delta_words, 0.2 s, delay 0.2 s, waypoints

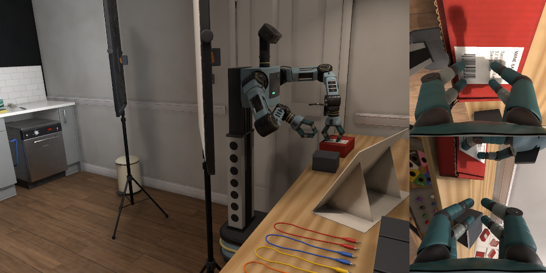R 581 436 1667, 76 51 -40, 45 -86 -24, 11, tips 18 -14 131, 19 13 131, -19 14 131, -19 -14 131. L 720 493 1735, 4 100 -2, 79 -4 -61, 42, tips 19 29 131, 19 -29 131, -19 -29 131, -19 29 131. Base. Camera 1392, -1 25 97, 100 4 0

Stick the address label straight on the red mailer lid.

R right 1 near 1 tipaway 0 close 1t500500500i500500500m500500500r500500500 L down 2 tipaway 0 open 1t500501501i500500501m500500501r500500500 B500500500
